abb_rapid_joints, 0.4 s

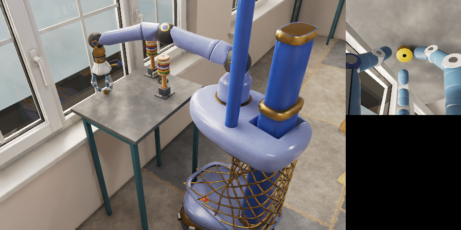R joints -14 76 60 43 -59 81 -80, 598 345 836, 0 0 -100, -67 75 0, 40, tips 0 -28 146, 23 13 146, -24 14 147. Torso joints 499. Base. Camera -609 892 1609, 62 -51 -60, -64 -76 -2
MoveAbsJ [-14.3,76.4,60.3,43.5,-58.7,80.9,-80.2], vmax, fine, tool0;
g_MoveTo 39.6;
Set_thumb [0.0,-28.2,146.3];
Set_index [23.4,13.4,146.1];
Set_middle [-24.4,14.0,147.0];
Set_torso [498.8];
Set_base [0.0,0.0,0.0];

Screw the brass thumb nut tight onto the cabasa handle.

MoveAbsJ [-13.3,77.3,62.6,44.9,-61.3,80.9,-83.0], vmax, fine, tool0;
g_MoveTo 38.0;
Set_thumb [0.0,-26.5,146.4];
Set_index [22.5,13.4,146.2];
Set_middle [-22.5,13.1,146.1];
Set_torso [499.8];
Set_base [0.0,0.1,0.0];
